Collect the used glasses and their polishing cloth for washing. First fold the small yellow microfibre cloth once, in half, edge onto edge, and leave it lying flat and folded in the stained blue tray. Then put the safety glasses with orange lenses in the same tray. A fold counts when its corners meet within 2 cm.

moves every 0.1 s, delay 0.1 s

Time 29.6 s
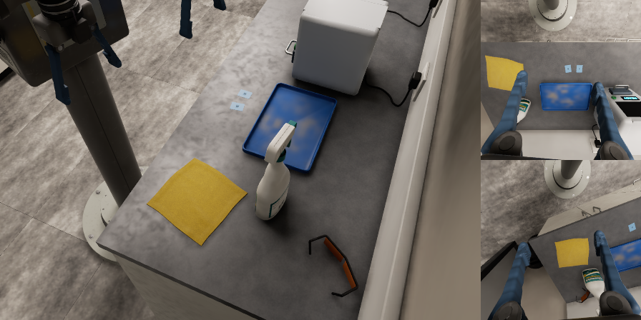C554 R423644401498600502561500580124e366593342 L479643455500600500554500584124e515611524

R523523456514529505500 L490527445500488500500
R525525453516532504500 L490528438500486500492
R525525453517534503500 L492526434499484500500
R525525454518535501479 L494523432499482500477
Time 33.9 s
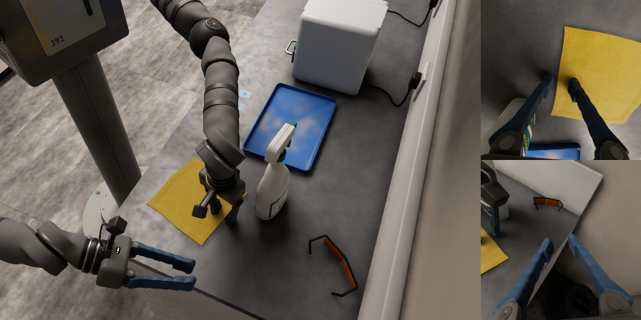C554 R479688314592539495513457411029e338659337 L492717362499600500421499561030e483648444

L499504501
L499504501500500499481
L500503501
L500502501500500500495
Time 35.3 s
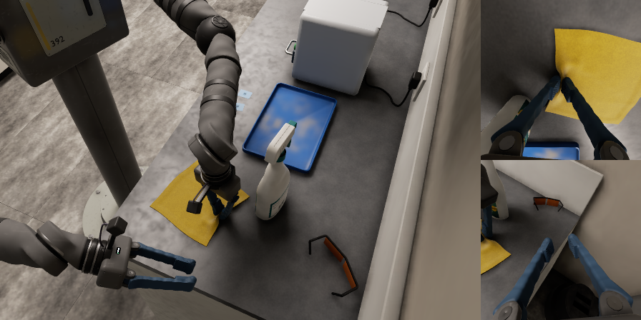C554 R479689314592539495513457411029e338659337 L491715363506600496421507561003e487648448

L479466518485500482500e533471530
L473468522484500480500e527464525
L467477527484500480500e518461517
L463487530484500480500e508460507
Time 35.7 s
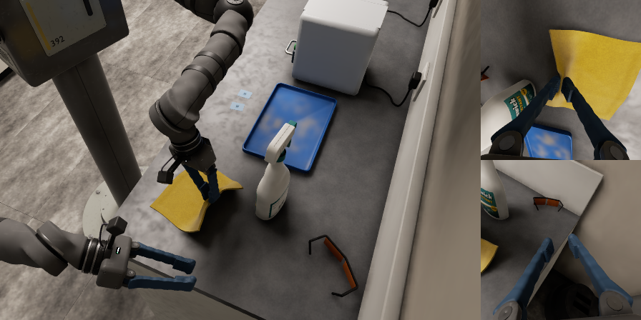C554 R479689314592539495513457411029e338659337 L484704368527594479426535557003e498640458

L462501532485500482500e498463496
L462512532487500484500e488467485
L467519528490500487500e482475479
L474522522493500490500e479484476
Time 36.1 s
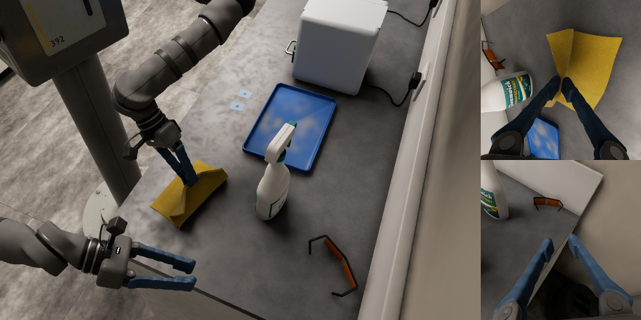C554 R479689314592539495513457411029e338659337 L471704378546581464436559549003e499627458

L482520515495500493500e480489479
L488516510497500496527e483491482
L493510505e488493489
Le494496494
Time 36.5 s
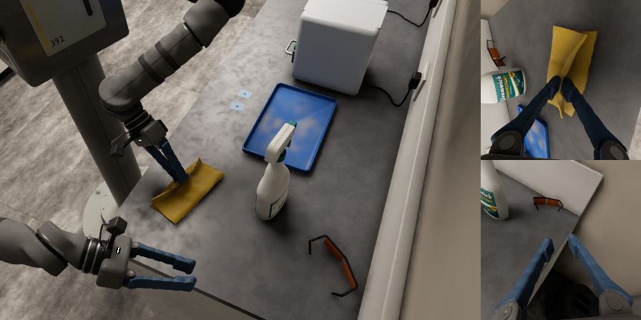C554 R479689314592539495513457411029e338659338 L465710383553575459441567546003e493623451

hold
hold
hold
L499499501
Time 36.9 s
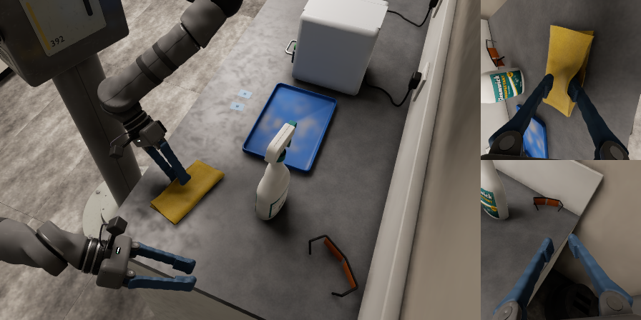C554 R479689314592539495513457411029e338659337 L465711383553575459441567546030e491621450

L494494505501500501500e497490498
L488489510502499503500e495480498
L487482513505495507500e496472501
L490476513507490512505e501471507
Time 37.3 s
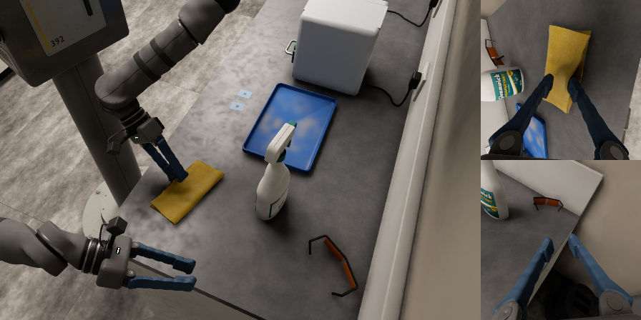C554 R479689314592539495513457411029e338659337 L463709385551576460440565546030e491619449

L498473510510483518500
L506473507512476522506
L513479505510471522500
L515486504507467521500
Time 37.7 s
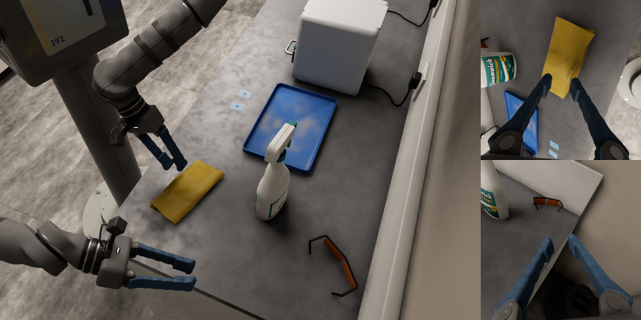C554 R479689314592539495513457411029e338659337 L462700389541588479420547538036e493612453

L514494504502464518500
L514499504499462515500
L515503505497461513500
L515505505497461512500
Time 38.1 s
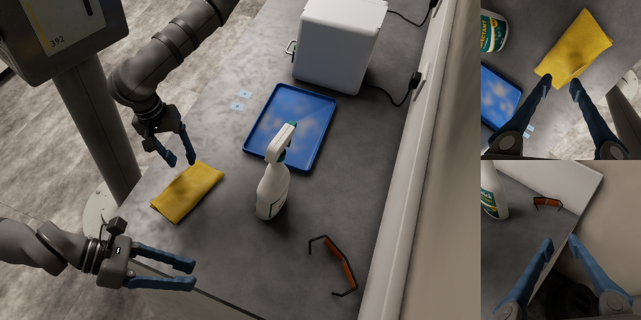C554 R479689314592539495513457411029e338659337 L467698390527596495404527502036e498615458

L516507505497461511500
L515507504497461511500
L515507504497461511500
L514507504497462511500
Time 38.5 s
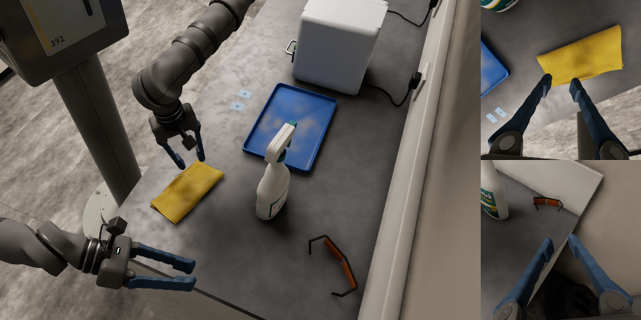C554 R479689314592539495513457411029e338659337 L472700392515599501410514458036e502622463

L513507503497466510500
L511505502497472509500
L508504502498479506500
L506503502499485504500
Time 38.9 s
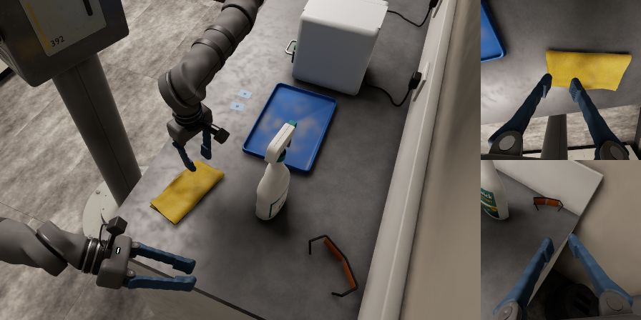C554 R479689314592539495513457411029e338659337 L476702393503600501431503427036e506630468

hold
hold
L501500500
hold
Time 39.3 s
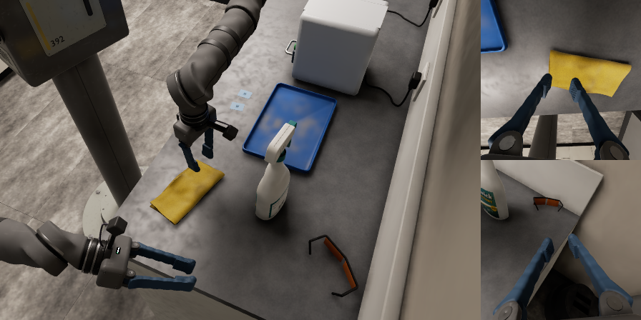C554 R479689314592539495513457411029e338659337 L477703393500600500439501421036e507632471

hold
L501507500
L502519499
L504530499
L504534499
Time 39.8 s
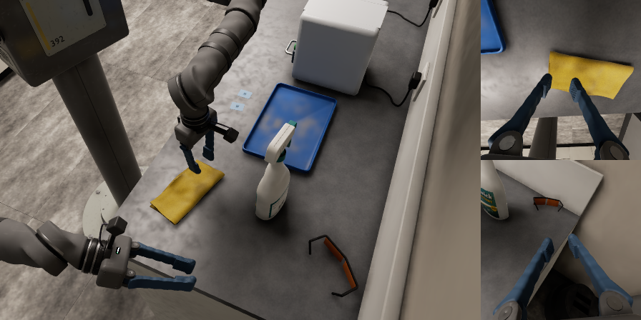C554 R479689314592539495513457411029e338659337 L478706393501600500439501421036e507633471

L503532500
L502525500
L501518500
L500511500499500500500
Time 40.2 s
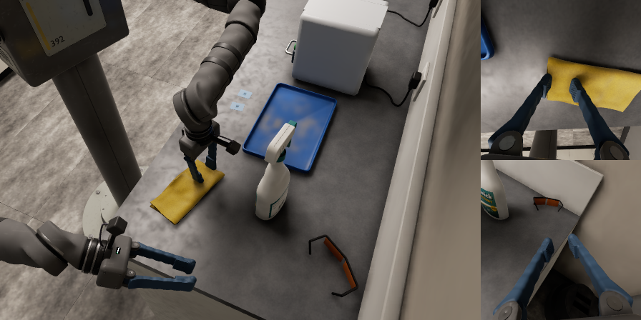C554 R479689314592539495513457411029e338659337 L479716393500600501439501421036e506639470

hold
L500506500
L501505500
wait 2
L500505501500500500490
L500504501500500500490
L499503501501500500490
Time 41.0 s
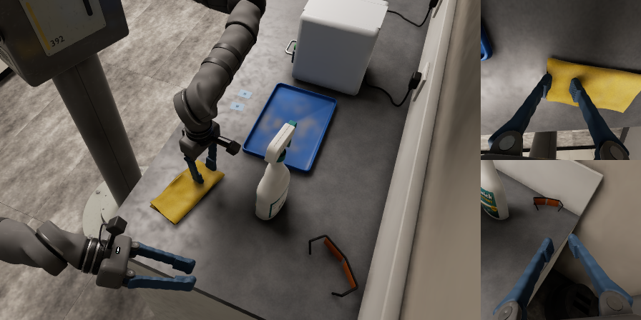C554 R479688314592539495513457411029e338659337 L479716393500600499439500421036e506640471

hold
L499503502501500500490
L499502502500500500490
L499503502500500500490
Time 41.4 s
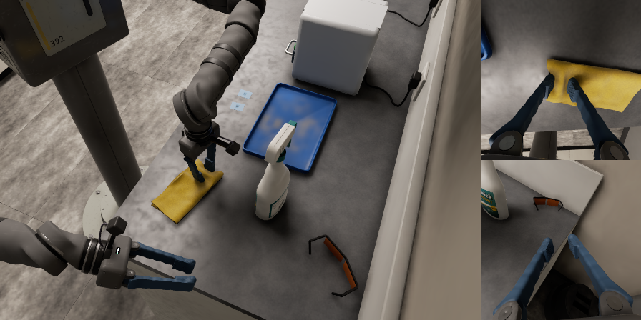C554 R479689314592539495513457411029e338659337 L478716393500600500439500421026e506640471

L498503502500500500490
L498503502500500500490
L498503502500500501492
L499503502501500501494
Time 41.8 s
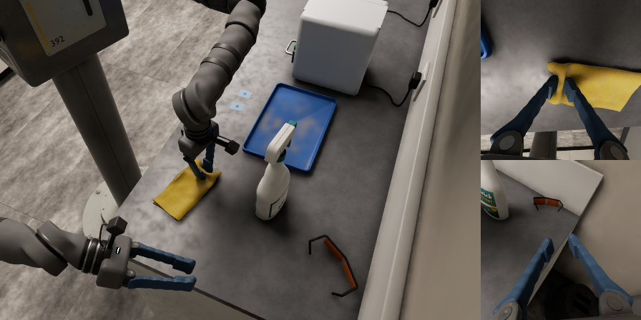C554 R479689314592539495513457411029e338659337 L478716393501600499439500421009e506640471

L499502501501500500495
hold
hold
L500491501
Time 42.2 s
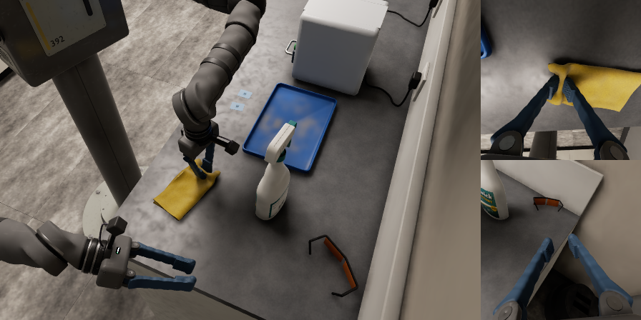C554 R479689314592539495513457411029e338659337 L478716393501600500439500421008e506640471

L500482501
L500469501
L499459500
L499449500500499501500
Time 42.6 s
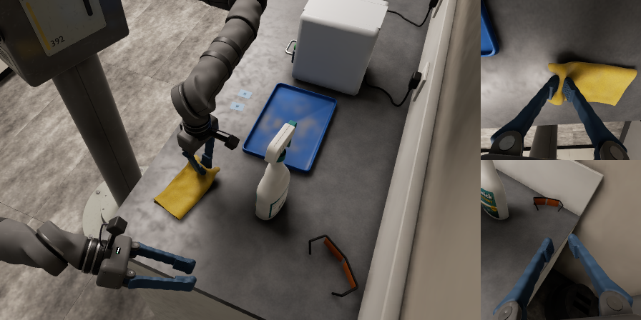C554 R479689314592539495513457411029e338659337 L478710393501600500439500421008e507637471

L500441500500498501500
L505437502500496500500
L511437504501494500500
L522443510501493500500
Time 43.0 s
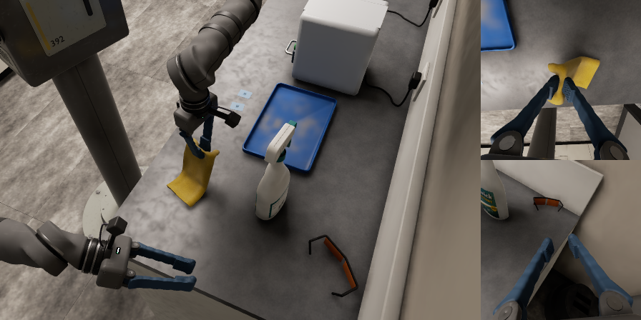C554 R479689314592539495513457411029e338659337 L479691394500600499441500419008e508626472

L534450514501492500500
L545460519500492500500
L552468522500492500500
L556478524500493500500
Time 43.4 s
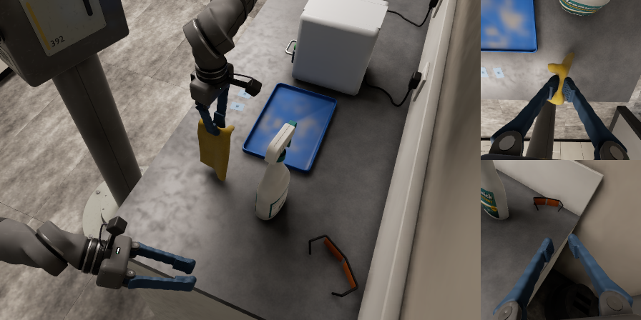C554 R479689314592539495513457411029e338659337 L490675398500600500448500414008e509615478

L559484525500494500500
L560489526501494500500
L561492526501495500500
L560494526500495500500
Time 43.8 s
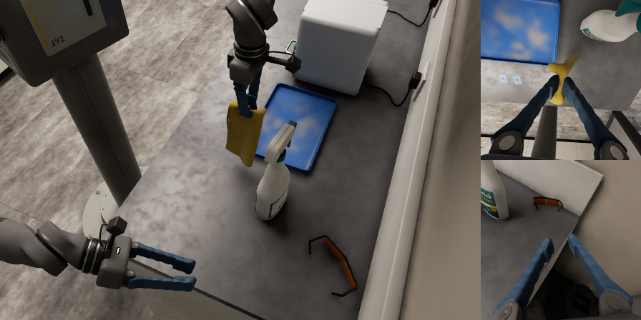C554 R479689314592539495513457411029e338659338 L509669407500600500455500411008e512611489

L558496525500496499500
L550501521500496499500
L540508517
L527513511
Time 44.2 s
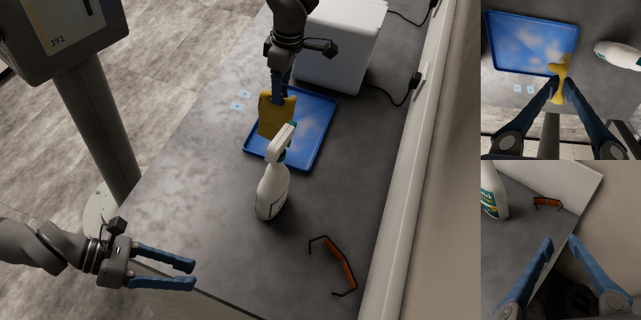C554 R479689314592539495513457411029e338659337 L527668415499600500459500409007e514610497

L515514506
L506510503
L502506501
hold
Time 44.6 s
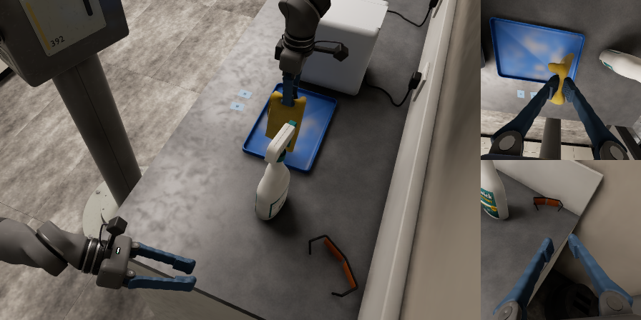C554 R479689314592539495513457411029e338659337 L533672417500600500460500408007e515612498

hold
hold
hold
hold
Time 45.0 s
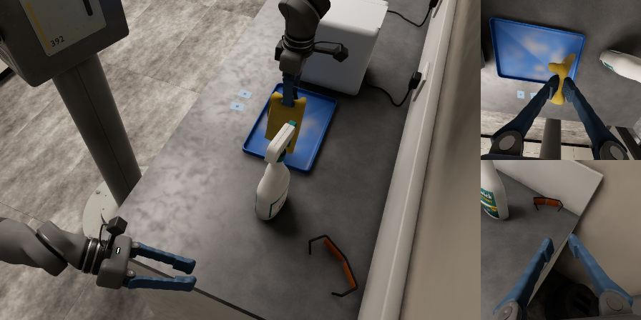C554 R479689314592539495513457411029e338659337 L533673417500600500460500408007e515613499

L500501501
L502506508
L505513517499499500500
L509521527
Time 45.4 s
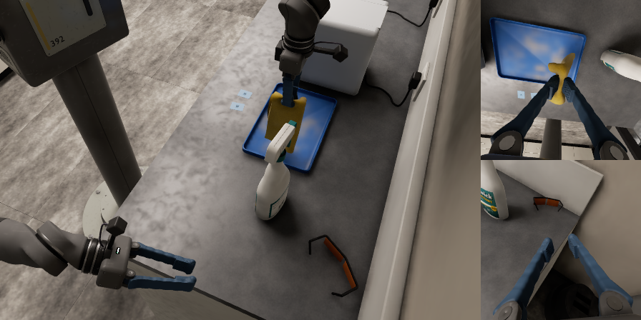C554 R479689314592539495513457411029e338659337 L533674419500600500460500408007e515613499

L511526533498499501500
L513532537498500501500
L515537538498500502500
L516540539498500501500
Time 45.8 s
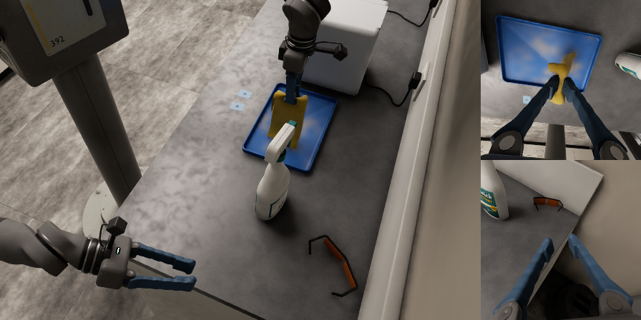C554 R479689314592539495513457411029e338659337 L537683429499600498461498408007e517618510

L516542538498500501500
L516542538497500501500
L516542538497500501500
L516540536497500501500
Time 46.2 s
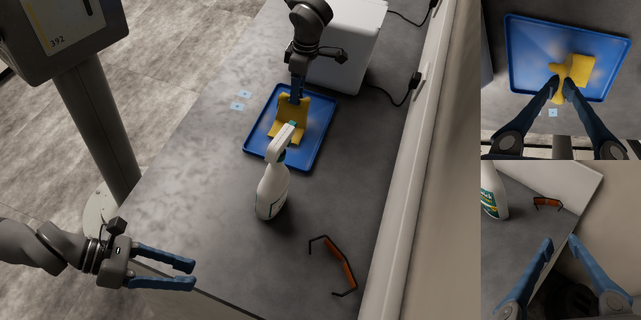C554 R479689314592539495513457411029e338659338 L542697442498600495461495408007e517626523

L515538534
L513533530498500501500
L511529526
L509522521
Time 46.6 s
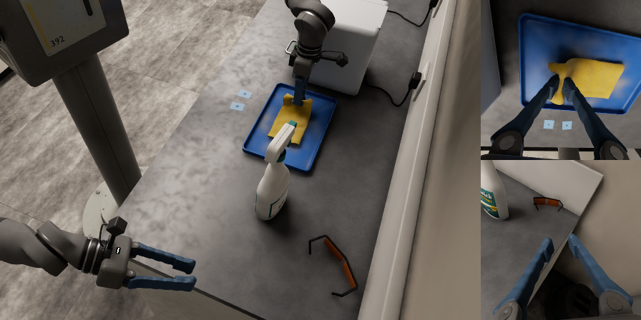C554 R479689314592539495513457411029e338659337 L546709453497600493461492408007e515632532

L507517516499500500529
L505510510
hold
hold
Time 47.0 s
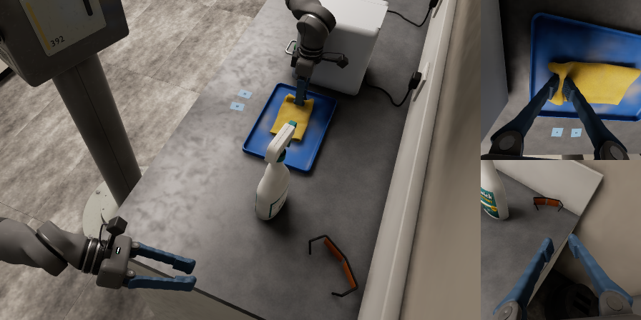C554 R479689314592539495513457411029e338659337 L549714458496600492461491408009e514634537

hold
hold
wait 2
R508502504 L500492501
R518505508500499501500 L500481502500500500503
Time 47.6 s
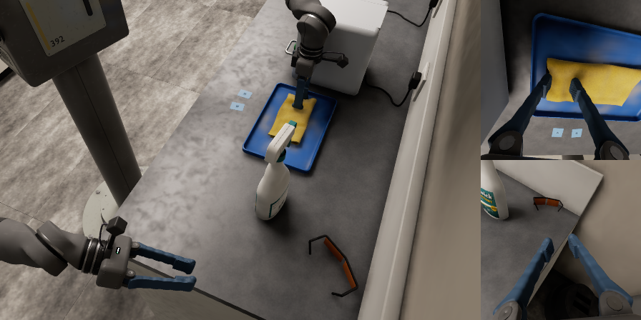C554 R479689314592539495513457411029e338659337 L549714458497600492461491408036e514634537

R531509515 L501466503501500499500
R541513519499499501500 L503455503503500499540
R549515523499498501500 L505446503504500499540
R553516524499498502500 L507441503505500499540
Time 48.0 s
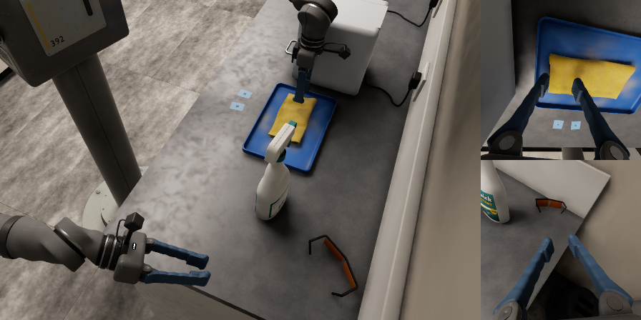C554 R487691318592540496514457411029e346661338 L549705459498600493461493408057e514631538

R555516525499498502500 L510439503505500498540
R555517526498498502497 L512441502504500498530
R556517526 L512453501503500499500
R556517526498499501500 L511469501
